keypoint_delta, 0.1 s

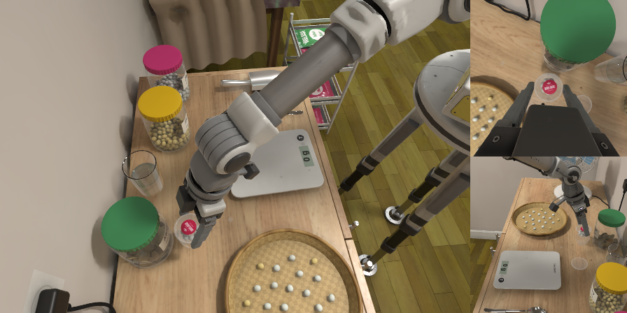R -92 549 186, -31 94 -14, -40 0 91, 60. Camera 629, -1 85 53, 100 1 0

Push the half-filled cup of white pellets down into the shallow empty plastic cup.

R500515502498500504501500496
